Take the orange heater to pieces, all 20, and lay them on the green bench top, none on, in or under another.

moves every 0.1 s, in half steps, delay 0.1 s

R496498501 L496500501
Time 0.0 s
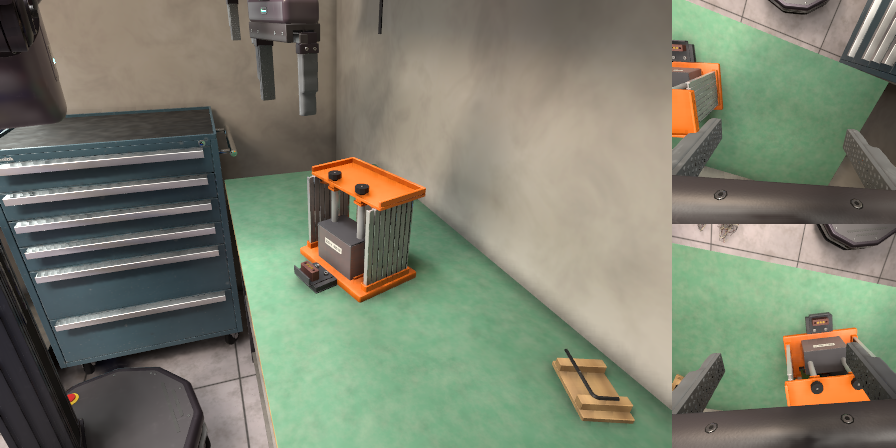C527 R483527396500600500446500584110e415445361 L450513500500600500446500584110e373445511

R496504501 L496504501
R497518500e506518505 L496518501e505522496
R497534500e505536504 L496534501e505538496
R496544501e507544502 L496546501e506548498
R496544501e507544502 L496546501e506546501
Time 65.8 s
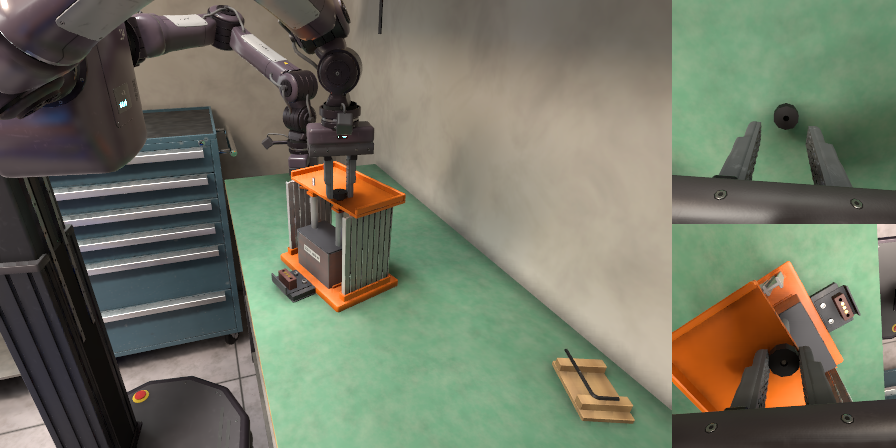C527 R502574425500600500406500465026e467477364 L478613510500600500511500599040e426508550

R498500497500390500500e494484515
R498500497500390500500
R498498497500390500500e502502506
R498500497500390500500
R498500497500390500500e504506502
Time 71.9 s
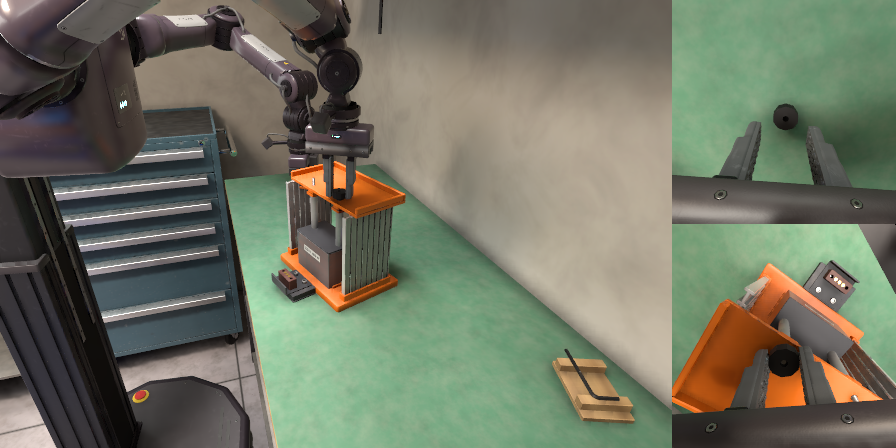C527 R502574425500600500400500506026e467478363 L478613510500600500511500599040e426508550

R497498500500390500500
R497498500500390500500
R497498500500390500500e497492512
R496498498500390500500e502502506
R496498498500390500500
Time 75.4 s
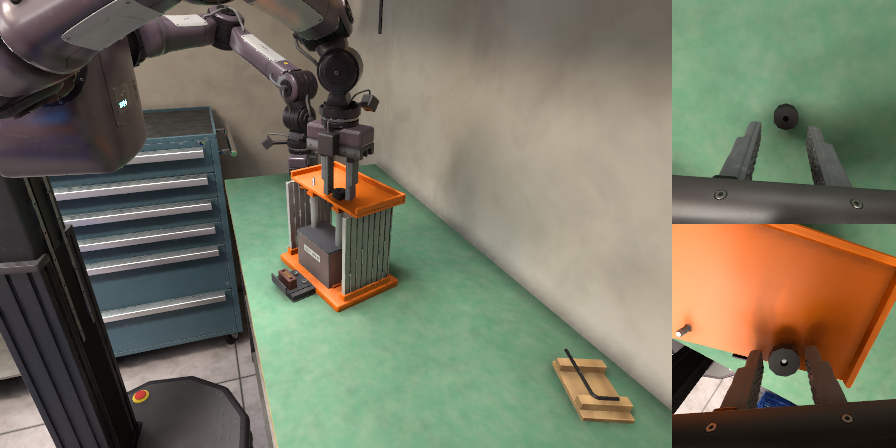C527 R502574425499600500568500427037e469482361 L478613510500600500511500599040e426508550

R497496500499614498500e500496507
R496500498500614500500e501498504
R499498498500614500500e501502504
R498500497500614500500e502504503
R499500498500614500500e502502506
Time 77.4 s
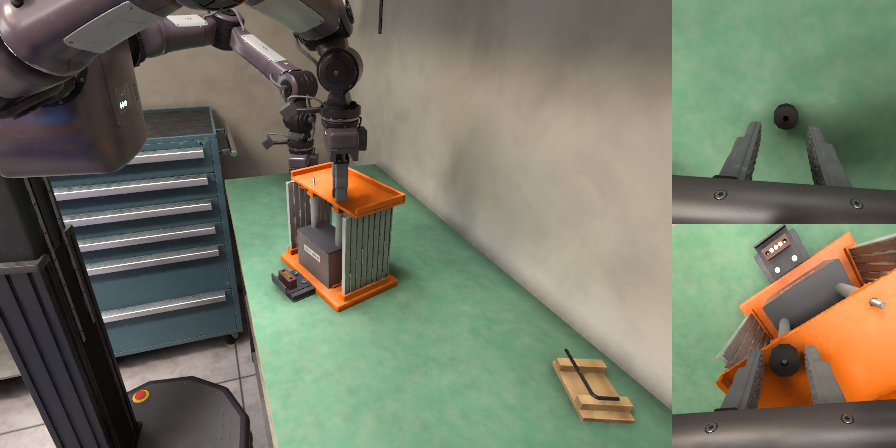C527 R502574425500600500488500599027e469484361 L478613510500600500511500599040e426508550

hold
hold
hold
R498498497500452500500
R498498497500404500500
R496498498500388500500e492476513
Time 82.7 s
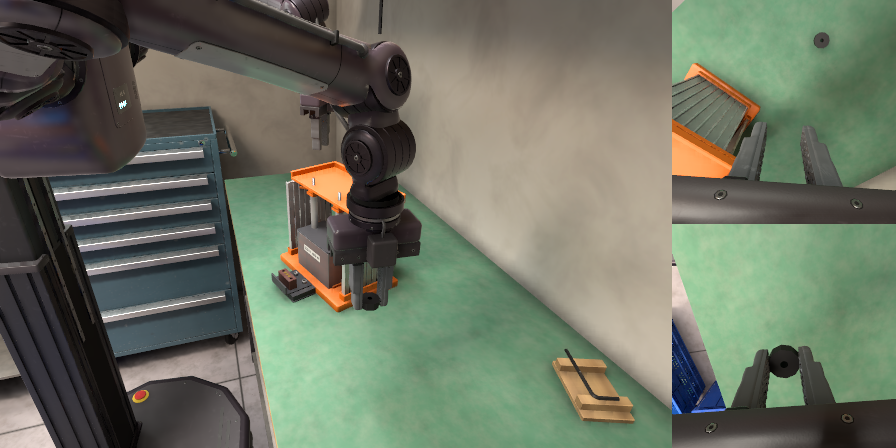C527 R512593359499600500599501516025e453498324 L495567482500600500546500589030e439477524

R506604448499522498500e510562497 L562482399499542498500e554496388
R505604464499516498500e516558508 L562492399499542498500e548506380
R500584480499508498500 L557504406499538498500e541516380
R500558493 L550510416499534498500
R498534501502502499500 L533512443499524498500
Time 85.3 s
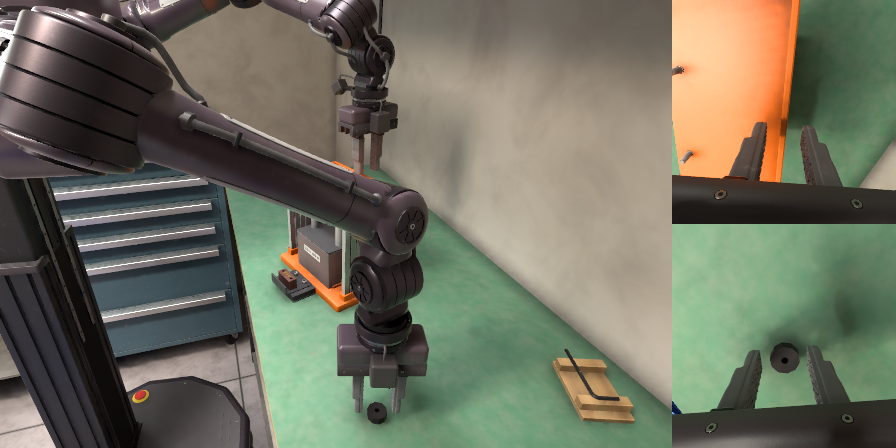C527 R514618348500600500600500500040e454509323 L516572448500600500582500557030e453484489

R498472501 L496516501
R497486502 L497508502500500500500
hold
hold
L496498501500500500470
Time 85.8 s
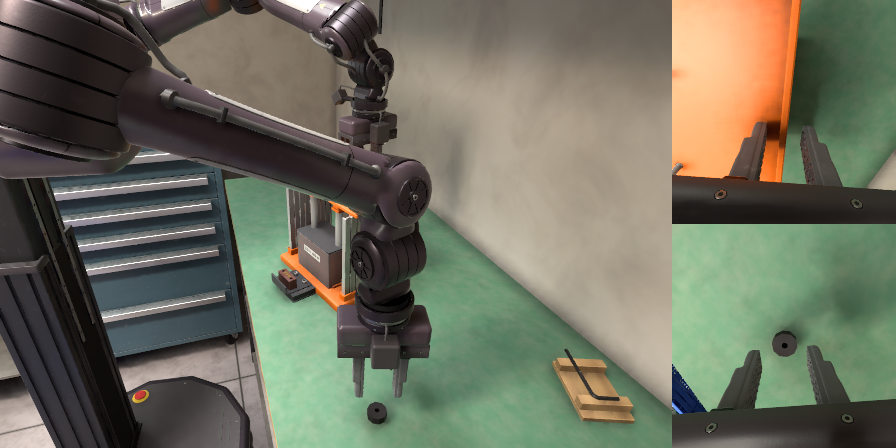C527 R514613348500600500600500500040e453508323 L516575449500600500582500557030e453485489

hold
hold
hold
hold
hold
hold
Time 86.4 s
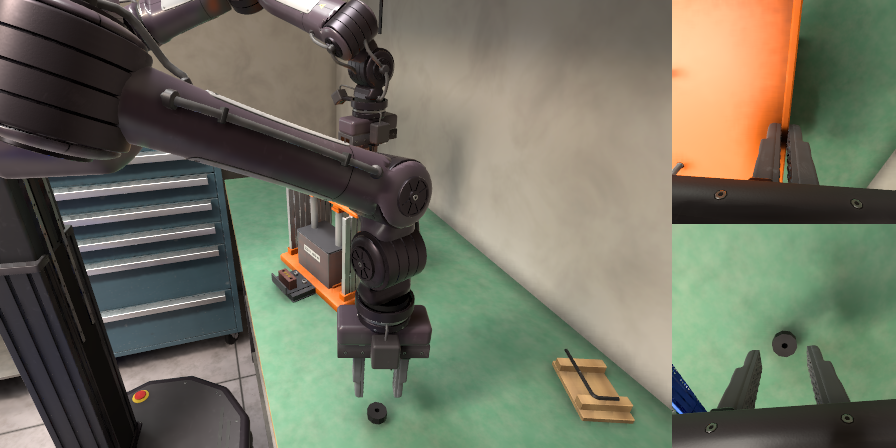C527 R514613348500600500600500500040e453508323 L516575449500600500582500557005e453485489

hold
L497498502
L497490502
L497482502
L496468501
L494460502
L495462504
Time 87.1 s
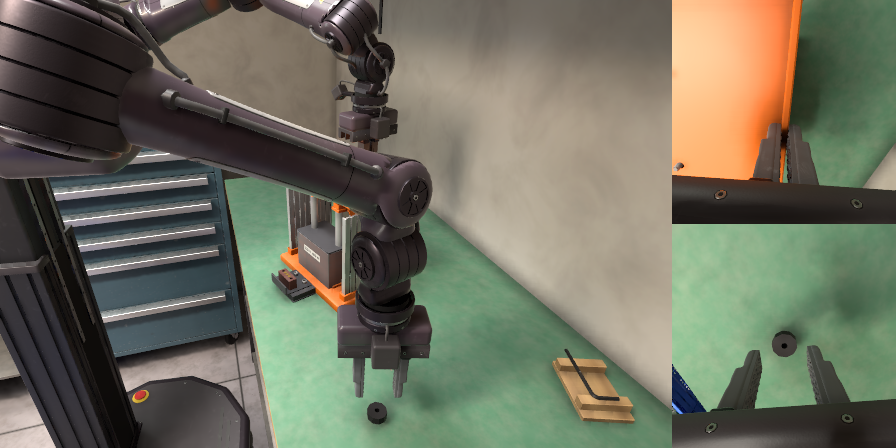C527 R514613348500600500600500500040e453508323 L516571448500600500582500557005e452482489

L497470502
L497482502
hold
hold
L490488513500502500500
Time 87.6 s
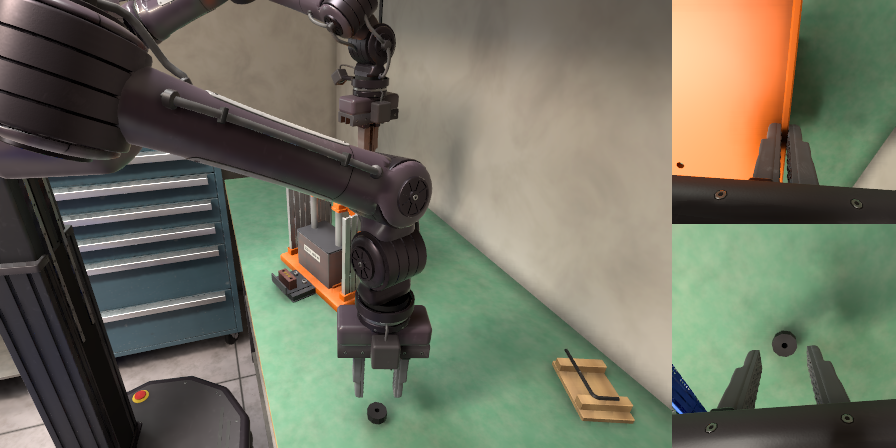C527 R514613348500600500600500500040e453508323 L516566449500600500582500557005e451481488

L477478527
L460474554500504500500e480470557
L444478579500508500500e470466584
L434488596500508500500e461472599
R497494502 L431496601500508500500e455482598
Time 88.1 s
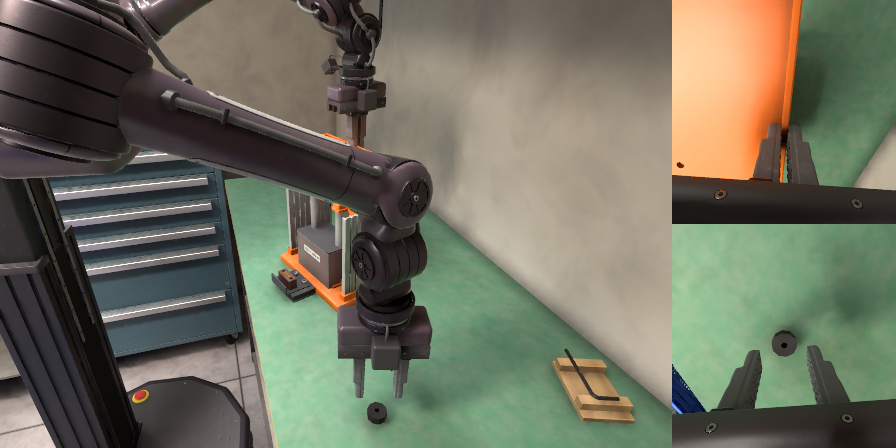C527 R514613348500600500600500500040e453507323 L507561462501600501585499553005e444472508

R496482508500498500500 L429504600500510500500e450490594
R496466518500496500496 L431510598500510500500e447496586
R492446543500492500500 L431516598500508500500e444504582
R488430568500486500500 L431520598500508500500e440510577
R486424585499484498500 L433526597502508499500
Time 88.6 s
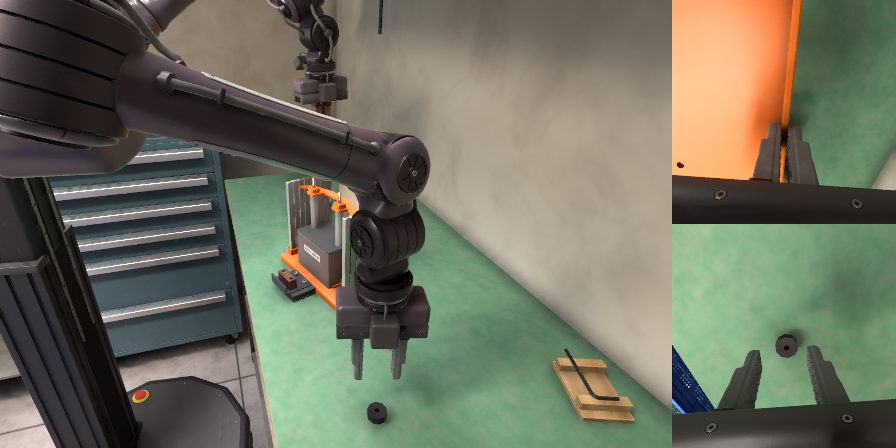C527 R513604355500600501600500505040e453503323 L489564489502600501589498546005e427472534

R483426595500482500500 L434532596502508499500e439534572
R483430597498482501500 L435540593501508502500e439550572
R485432601498482501500e532456551 L438546591500508500500e435550563
R483434602501480502500e531448559 L440554587500508500500e434562559
R482436603501480502500e528444564 L441560581502508499500e435572553
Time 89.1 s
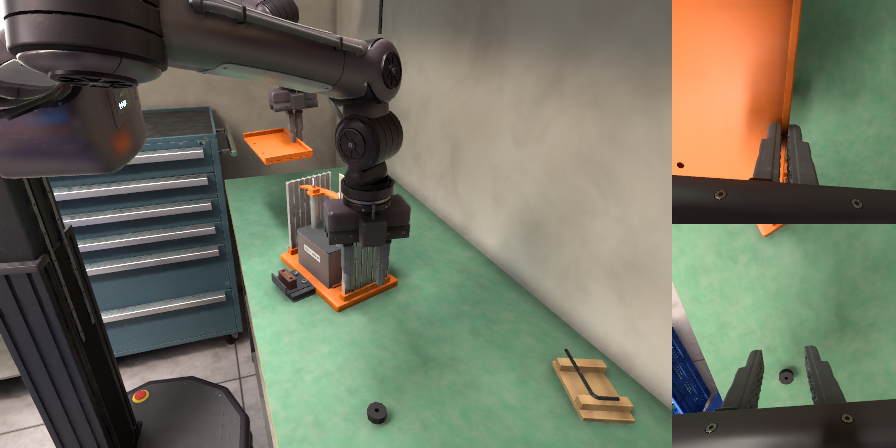C527 R510584381500600500598500522036e459492333 L472576515504600501592496538005e407485554

R483438602500480500500e525446571 L443572574502506499500e438580544
R483440602500480500500e521444579 L451580569500506500500e443584534
R483444605500480500500e517448584 L458590558500506500500e454580522
R484448606500480500500e516458585 L464596549e467566512
R483454607501478502500e508458591 L472600536500502500500e485550506
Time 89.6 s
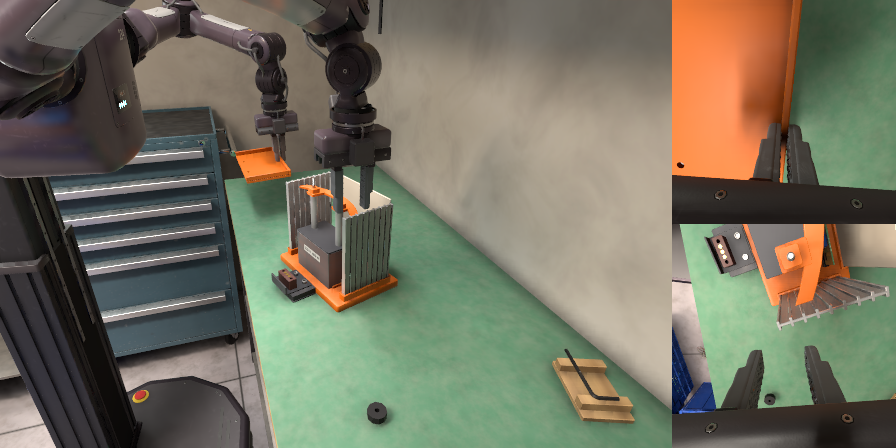C527 R506568411500600499592500540036e464478354 L459599534505600501595495532005e392507563

R483458605503478500500e503462595 L482596523500502500500e503534500
R485472598502480499500e504478586 L490574510
R486490585500484500500 L496548501
R489508553501488502500 L499528496e513512498
R494518522 L499518496502500499523e509514498
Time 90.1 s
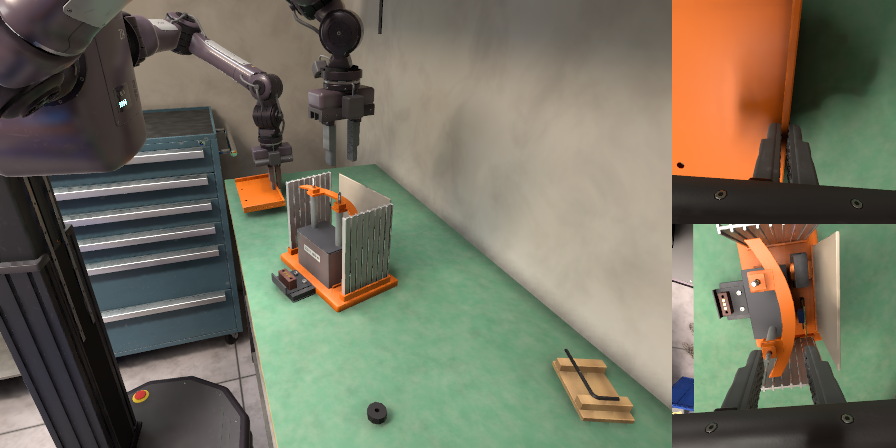C527 R502561438500600499583501556036e466473375 L455620540505600501595495531005e393513563

R497512502
R499502498
L498500497
R497500500
hold
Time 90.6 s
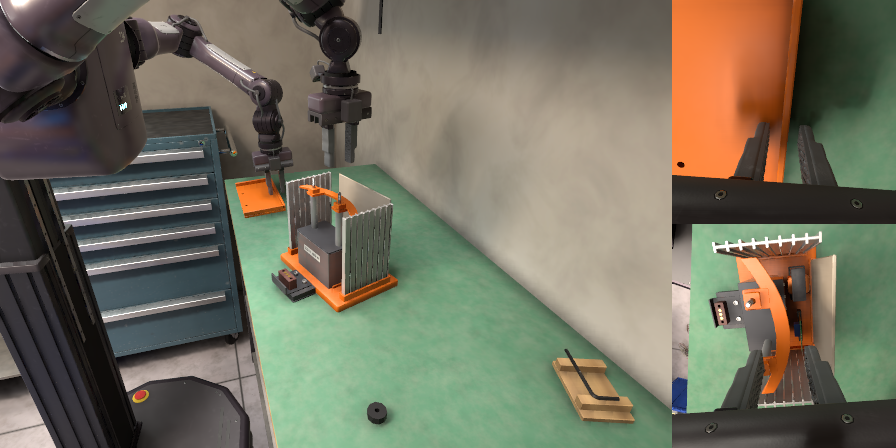C527 R502563439500600500582500557036e466474375 L455622539505600502595495531028e393514563

hold
L499496498
hold
hold
hold
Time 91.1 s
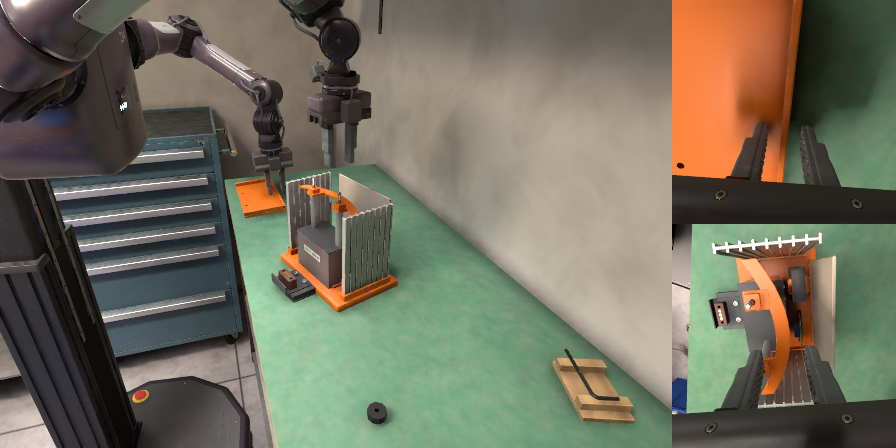C527 R502563439500600500582500557036e466474375 L456621539505600502595495531028e393514563

hold
hold
R498500494 L501498494
R498500491
L499496496
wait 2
R497510500 L499488498
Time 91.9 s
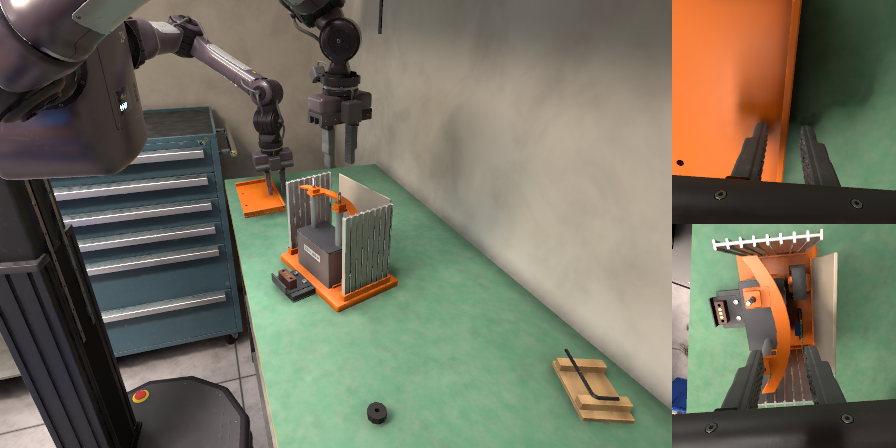C527 R502564439500600500582500557036e466474375 L456621539505600502595495531028e393514563

R496526498 L499476498
R496548495 L499460498
R498562494 L498452497
R498558497 L498458497
R497546500500500497500 L498472497
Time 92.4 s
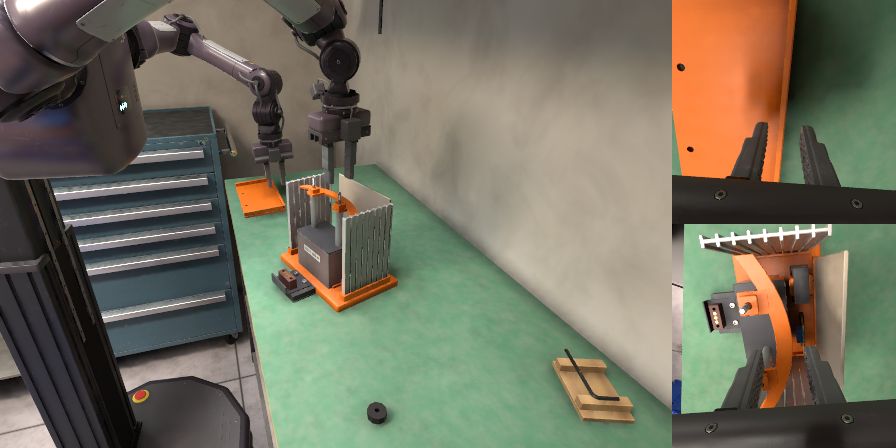C527 R502575438499600500582501557036e469481375 L456612539505600502595494531028e389512563

R499530498 L499486498
R498518497 L499494498
R498508497
hold
hold
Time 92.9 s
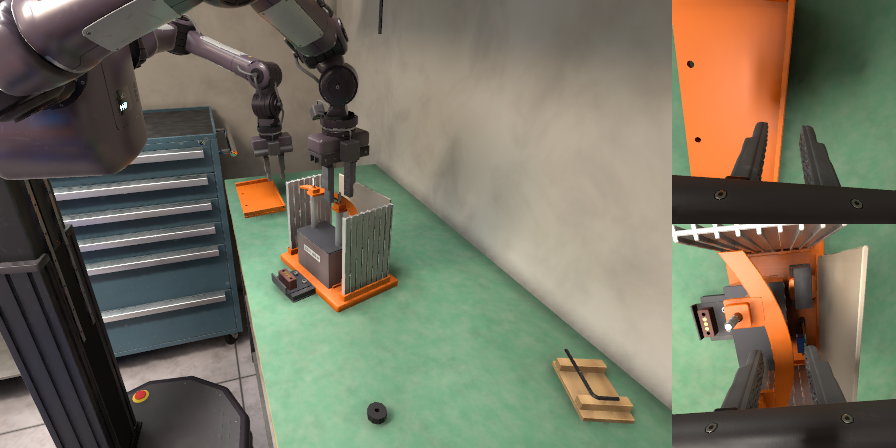C527 R502582439501600500582500557036e471483376 L456610539505600502595495531028e389512563

R499498498500500500471
hold
hold
hold
hold
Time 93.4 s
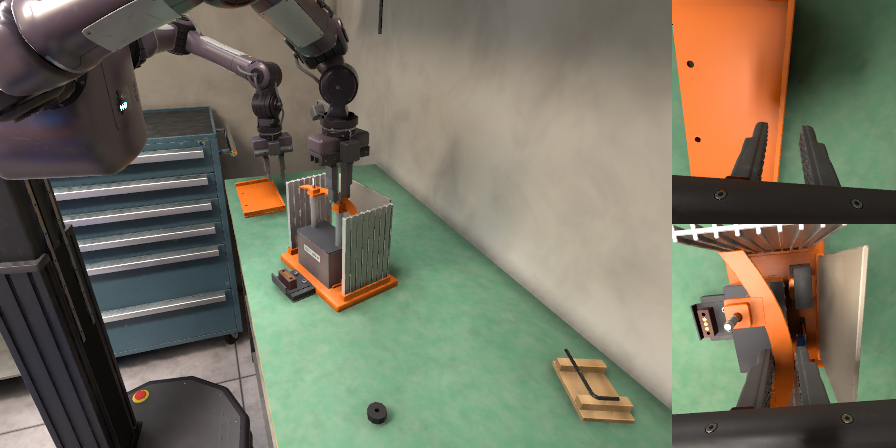C527 R502581439500600499582500557018e471483376 L456610539505600502595495531028e389512563

hold
R498496497
R498490497
R498478497
R498460497
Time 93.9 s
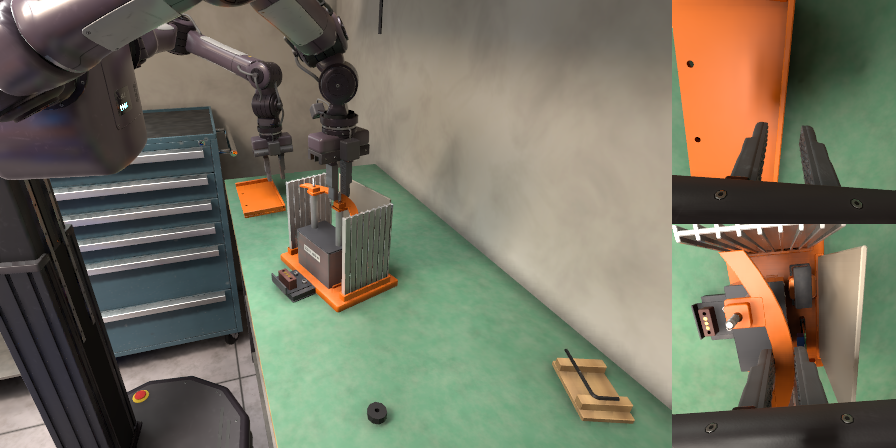C527 R502579439501600500582500557018e470482376 L456610539505600502595495531028e389512563

R498448497
R498452497
R497462500
R499480498
hold
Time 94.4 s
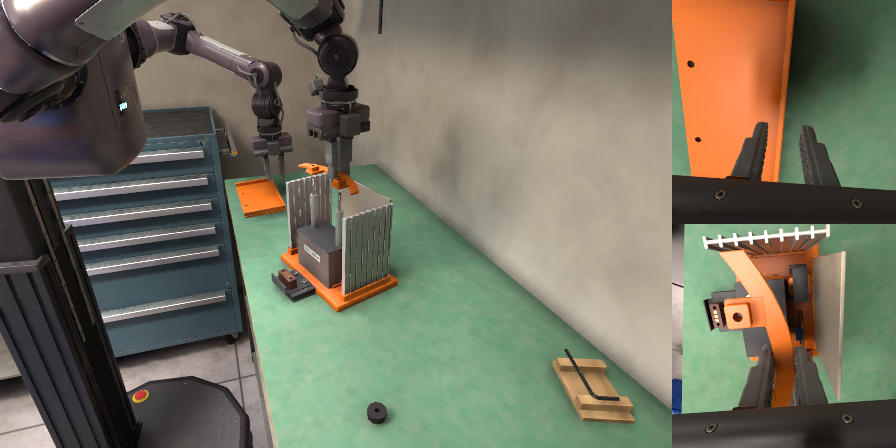C527 R502569439501600500582500557018e468477375 L456610539505600502595495531028e389512563

hold
hold
R488486491
R477476482500502500500e494482482 L498496497500502500500
R457486459500506500500e491484454 L500482490500504500500
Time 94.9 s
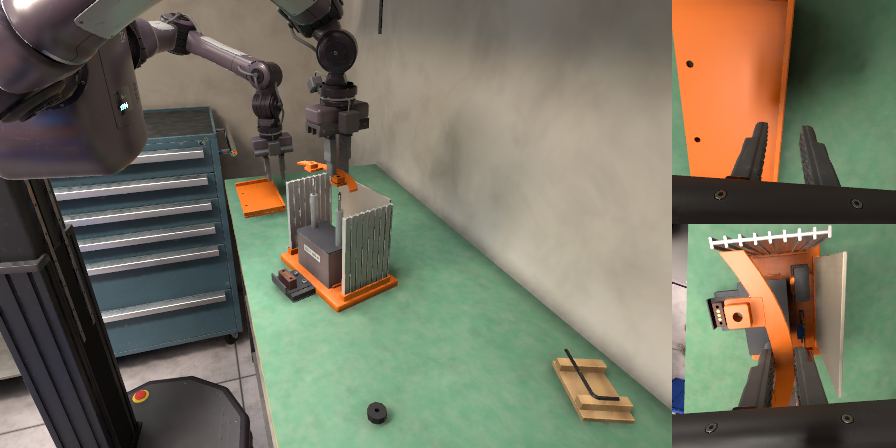C527 R500567437501600499583500557018e467475372 L456610539505600502595495530028e389512563

R443506433501508502500 L505466479500508500504
R443530413501512502500 L514450452500520500500
R451546404500514500500 L527438425500532503500
R460560403500512500500 L533436411500540503500
R471566404501512502500 L537440403500544503500
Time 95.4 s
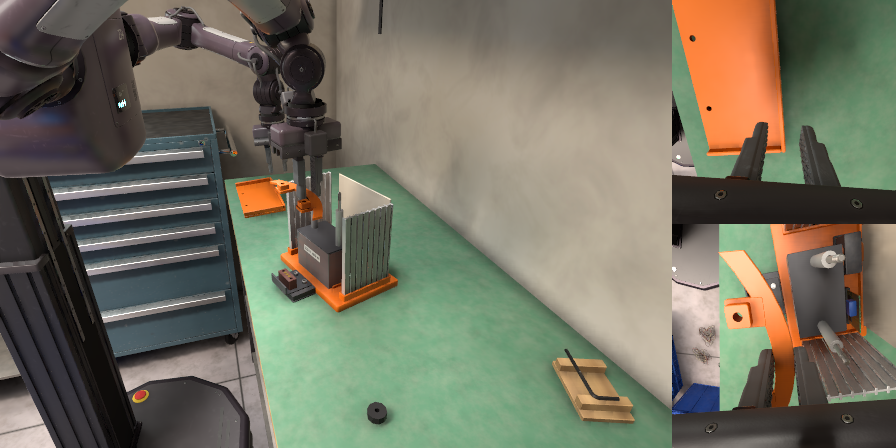C527 R486576415501600500588499547018e463479349 L461596524504600500600496508032e399508561

R480572405500512503500 L537444398500546503500e592452469
R488574407500512500500 L535446397500546500500e594430453
R496578411500510500500e480562433 L535448397501546502500e590422443
R502580412500510500500e480580435 L534450398500546503500e586436434
R511584414499510498500e476582443 L537452395500546503500e579444429
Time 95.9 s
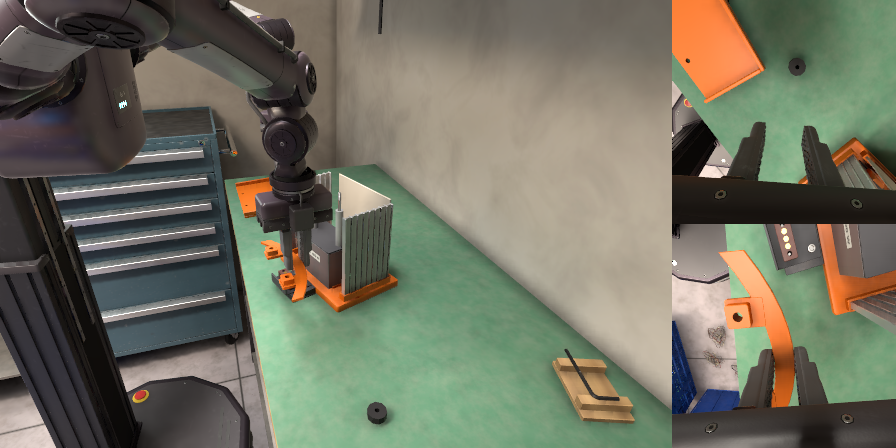C527 R484597390499600501593500538018e457495329 L472582496502600499593498464032e423491548

R519586421499510498500e475576456 L539454394501548502500e574444418
R523588433500508500500e484564475 L538456397500548500500e566450411
R524584445500506500500 L537458398500546500500
R520566463499504498500 L534464405501544502500
R514546482 L530470416500540503500
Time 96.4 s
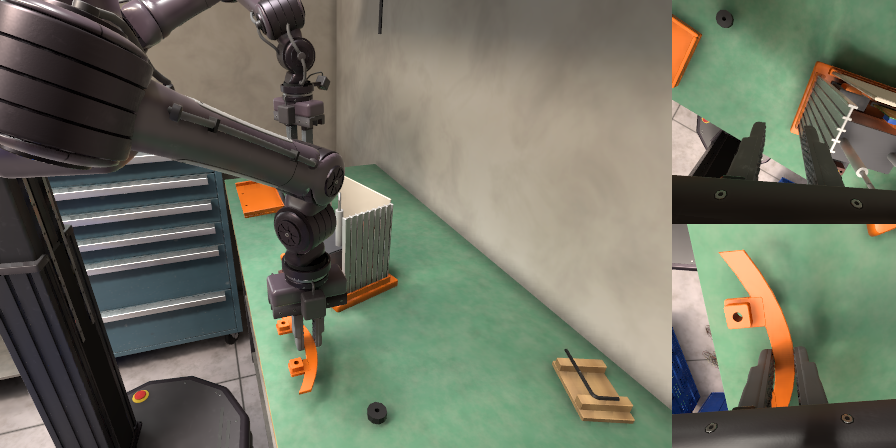C527 R490620373499600500595501531018e453510323 L482571467500600500569500427032e440479525

R506528495 L519482441498528501500
R500516500500502497516 L509494468499516498500
L503498488499508498500
R497500502500500500500
hold
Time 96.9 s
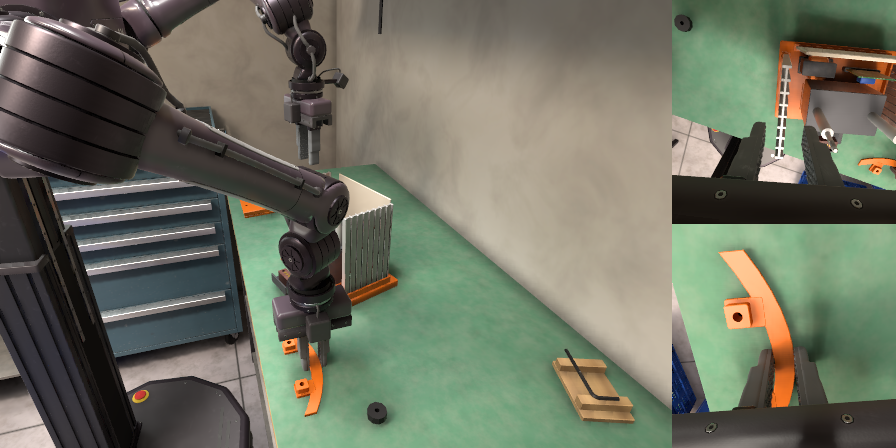C527 R491625372500600500595500531026e454512324 L486568458500600500557500418032e444478516

hold
hold
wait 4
L496500505
hold
hold
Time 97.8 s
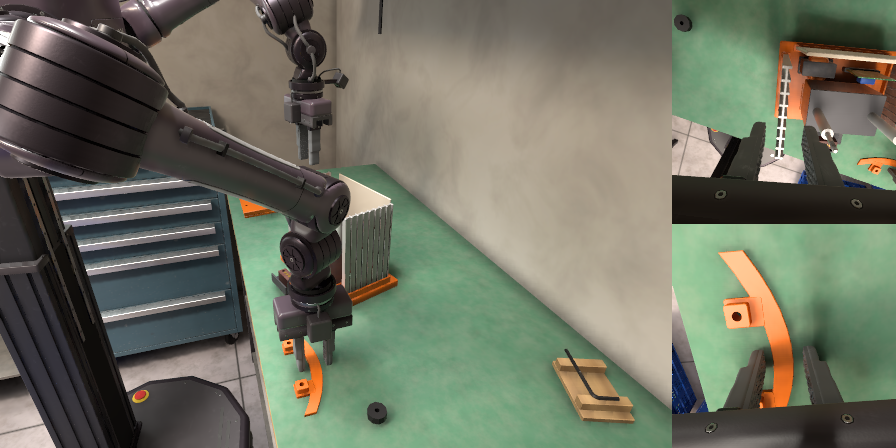C527 R491625372500600500595500531034e454512324 L486569459500600500557500418032e444478517

hold
R497488500 L496518501
R497476500 L497538502
R500460503 L497556502e516524491
R498450504 L500564503
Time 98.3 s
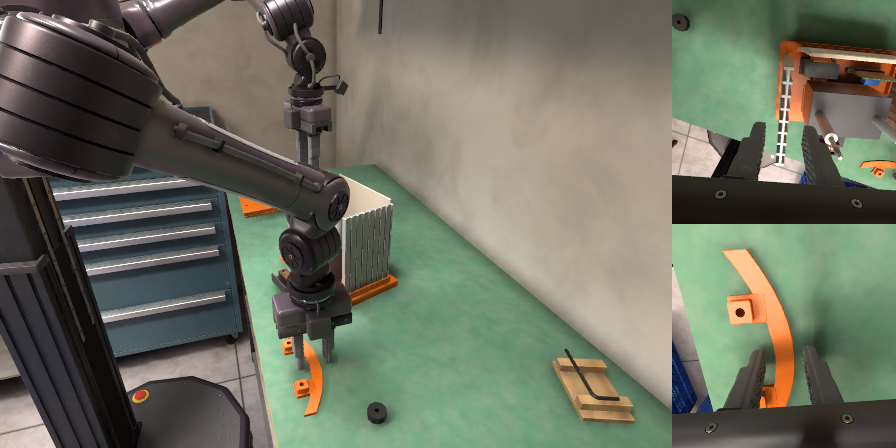C527 R491622372500600500595500531034e453510322 L486574459500600500557500418032e446481516

R500456503 L497550502
R498470501 L497528502
L498512501
R497496502
hold
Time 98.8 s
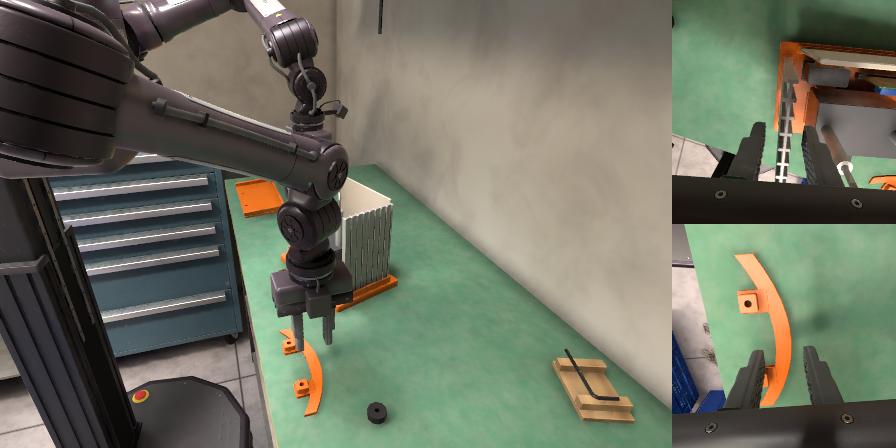C527 R491614372500600500595500531034e451508321 L486584459500600500557500418032e448485516

L497498502500500500468
hold
hold
hold
hold
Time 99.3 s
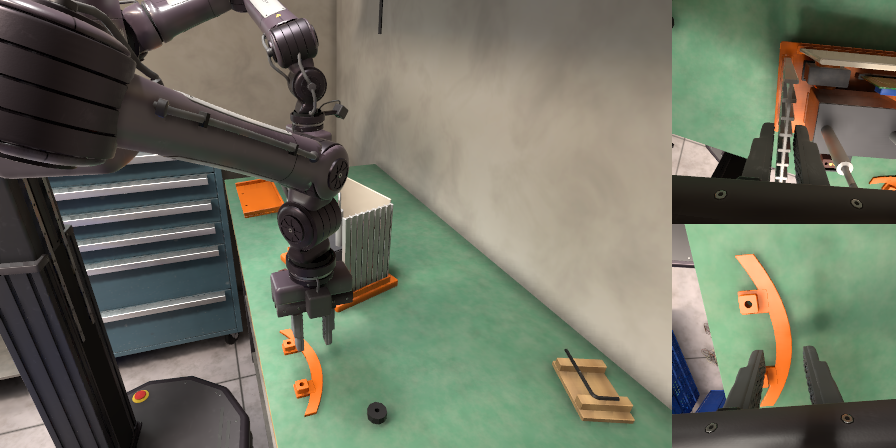C527 R491614372500600500595500531034e451508321 L486584459500600500557500418010e447485516

hold
hold
L497492500
L497484500
L498474501
L497468502
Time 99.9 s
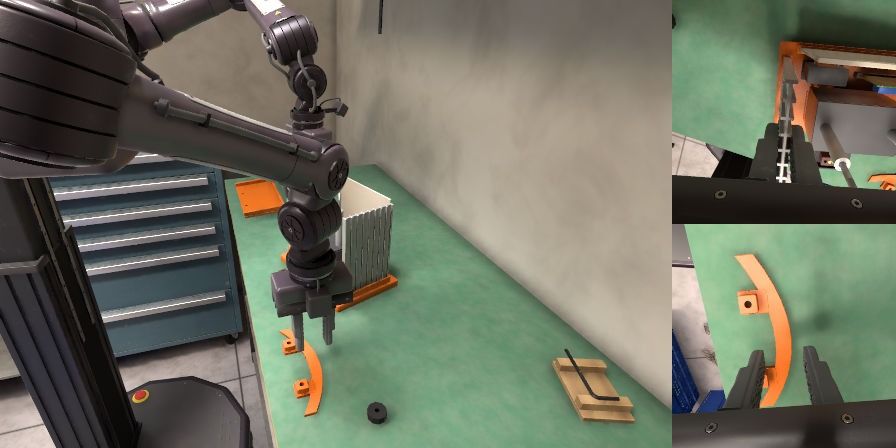C527 R491614372500600500595500531034e451508321 L486581459500600500557500418010e447484516

L497468502
L497474502
hold
hold
hold
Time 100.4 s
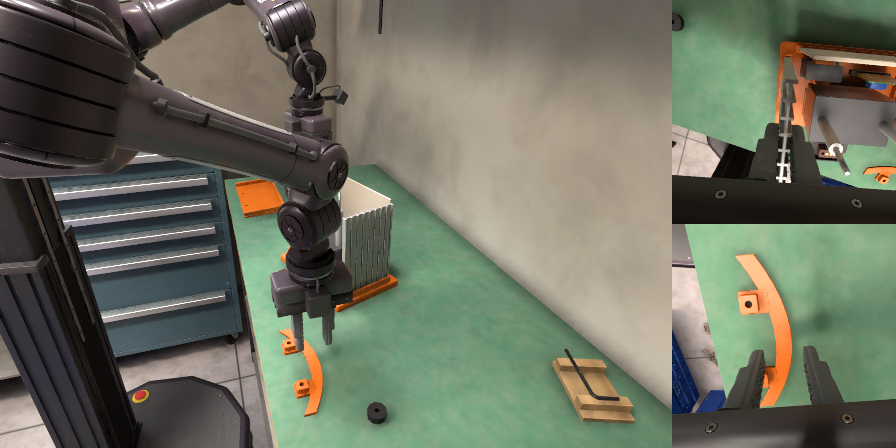C527 R491614372500600500595500531034e451508321 L486577459500600500557500418010e446481516

hold
hold
R496496505
hold
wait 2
L494492519
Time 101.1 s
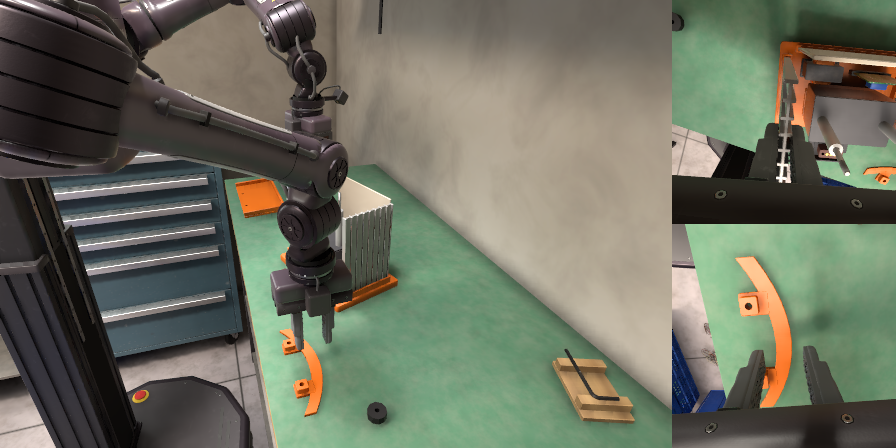C527 R491614372500600500595500531034e451508321 L486577459500600500557500418010e446481516

R498496501 L494488542499498498500
R498482504 L503490575498494497500
R499464506500502500497 L516496602494486495500e458504568
R504438512500510500500 L533504612487474490500e450514577
R508416521500518500500 L549508610484464485500
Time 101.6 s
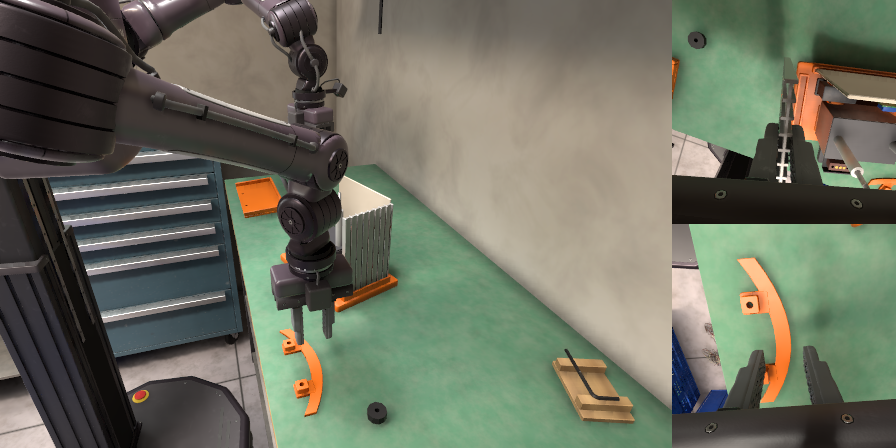C527 R492608373500600500596500529034e450506320 L489576477503600496563495423010e436482533

R515404534500528500500e514462519 L565514604481452477500
R522404546498538501500e529448536 L573518595480442470500
R527410560498546501500e538436554 L579520583482436466500
R532416566500554500500e538432564 L581522572484434462500
R536424573500562500500e538436574 L578524559487434460500
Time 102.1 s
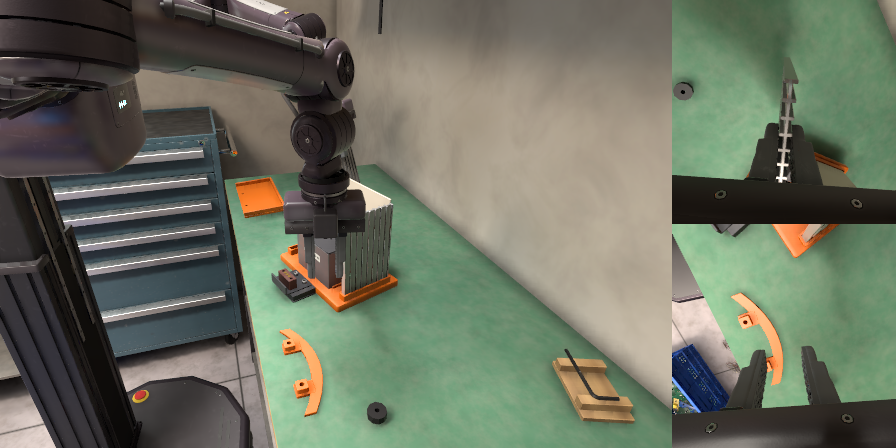C527 R498583385500600500600500495031e456492330 L509581503533594488587465466010e423494549

R538434579500566500500e537440584 L580526550493434458500
R544444582500570500500e536452593 L578536542499436458500
R545452584500572500500e531458599 L574542532503442463500
R542470581500568500500e530478595 L556542518504456472500
R536484573502560499500e530500580 L535538504503474480500
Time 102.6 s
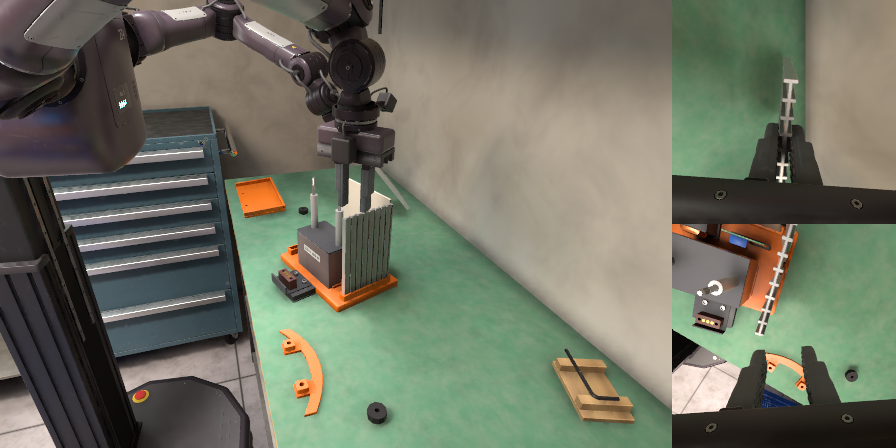C527 R510567408500600500577500436031e465479354 L530592516564575515573434516010e431505545

R520502547502540499500 L516528495502488489500
R507512520502520499500 L504516492499496496540
R500510503502508499500 L498504491499500498540
L498498494502500499540
L499498496502500499540
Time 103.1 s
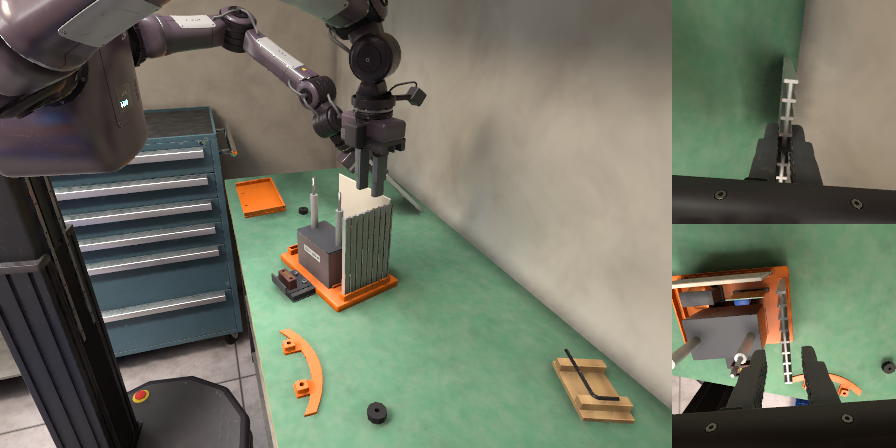C527 R515569417500600500557500418031e468481360 L533598516567571521567429522012e435508543

L499498498500500500540
hold
hold
R497498500
L496500498
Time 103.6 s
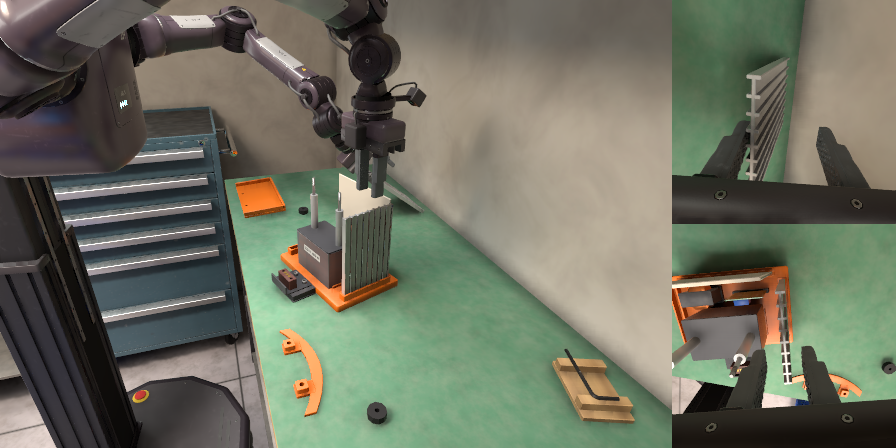C527 R515569417500600500557500418031e468481360 L533598516567571522567429522060e435508543

L489510496
L480524493
L473534490
L472542489
L474548492
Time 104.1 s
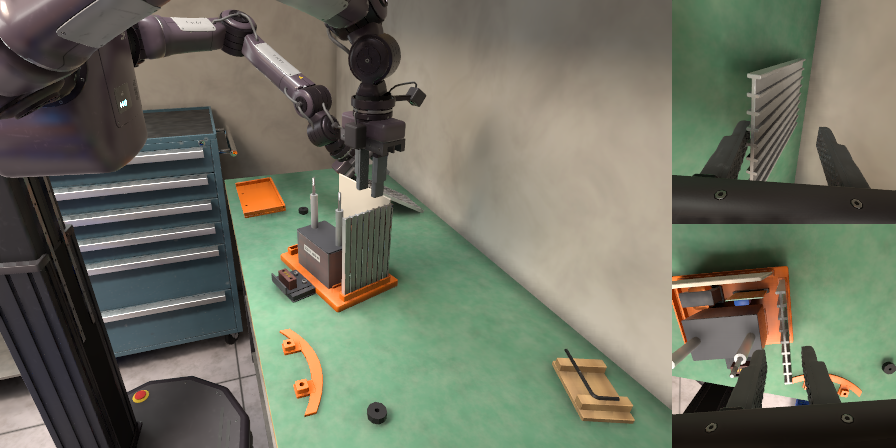C527 R515569417500600500557500418031e468481360 L528606515567571522567429522060e434512543

L477548492
L480546493e502534496
L480542493e499536498
L474524492e497520500
L470504490
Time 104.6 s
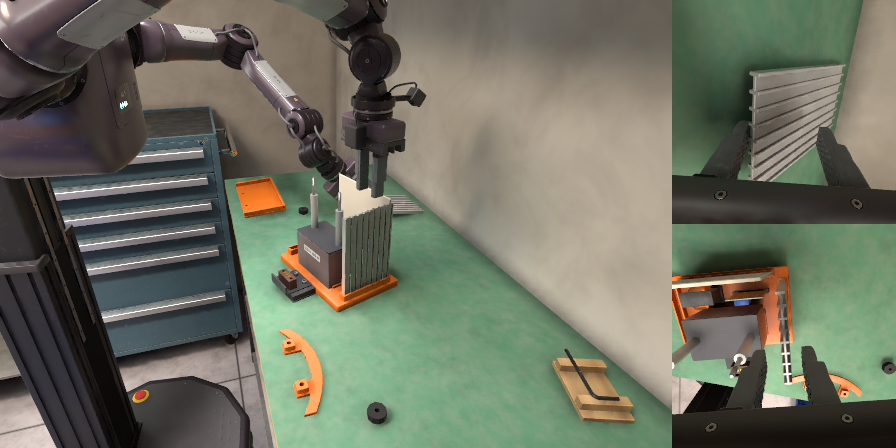C527 R515569417500600500557500418031e468481360 L523617513567571522567429522060e434519543

L470496490
L473498490
L484498495
hold
hold
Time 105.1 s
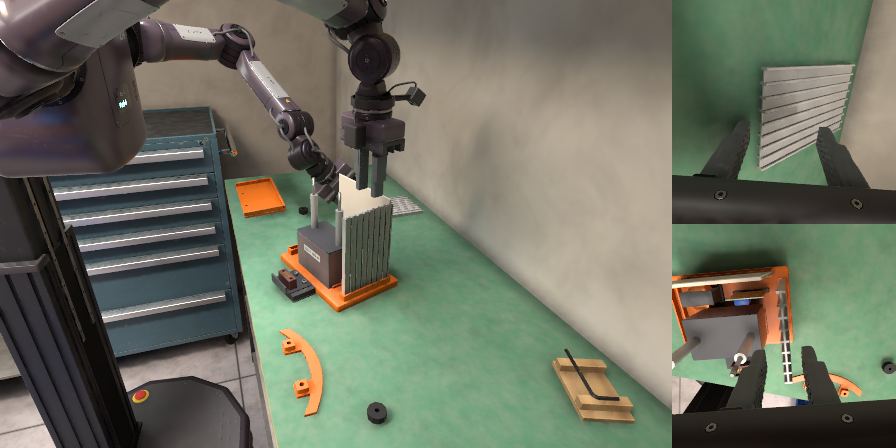C527 R515569417500600500557500418031e468481360 L518617511567571522567429522059e432519545

hold
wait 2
R498498497 L499498496
R498498494 L499498496
hold
hold
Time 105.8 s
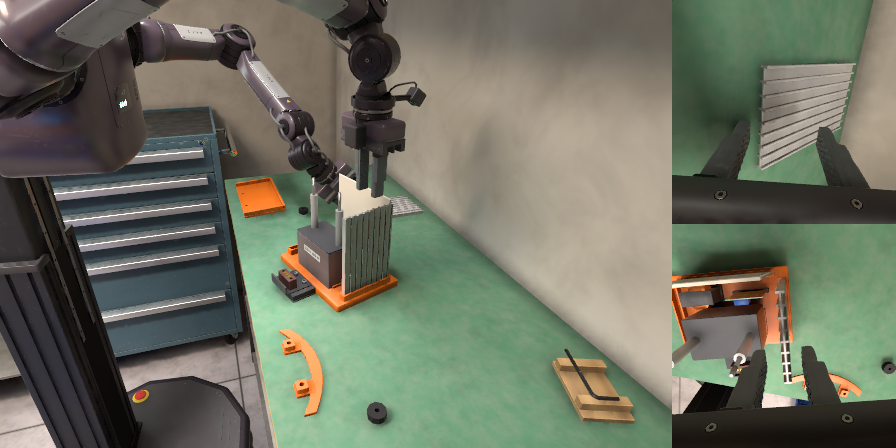C527 R515569416500600500557500418031e468481360 L518617511567571522567429522059e432519545

hold
R497508500 L493484498500500503500
R497518500 L485468494497500510500
R497522500 L469454488494500522500
R497522500 L450450482489500536500e495470506
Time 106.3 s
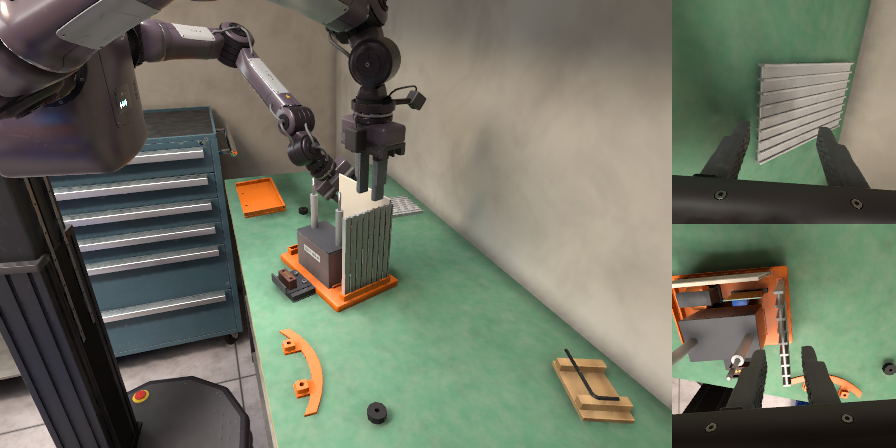C527 R515571417500600500557500418031e469483360 L516613510563575520571433523059e430516547

R497526500 L440450480487500542500e503464500
R497532500499500498500 L435456479485500546500e509466496
R497536500 L432460478486500548500
R496536498 L431462477486498548500
R498526497 L435466479486498545500
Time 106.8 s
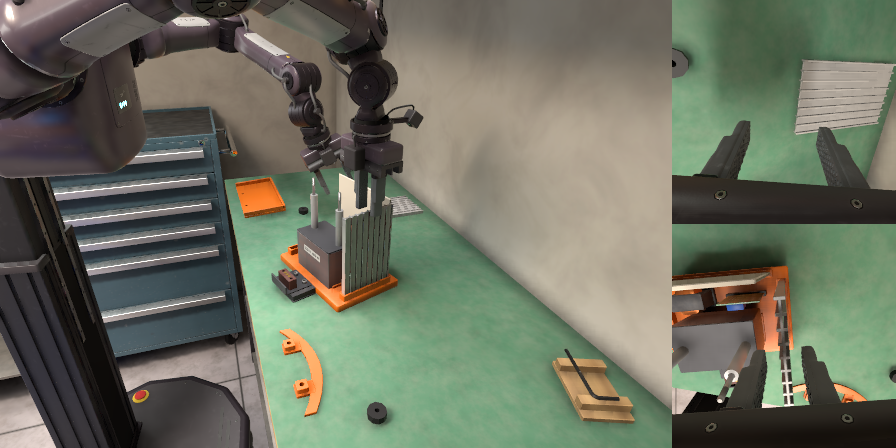C527 R515580417501600500557499418031e471487361 L499601505529595509591470529059e430507547

R499514498 L440470480487500542500e519474481
R499508498 L455478483490500530500e517474483
R496508498500500500469 L472484489494500519500e513486488
R496506498 L485492494496500511500e512492489
hold
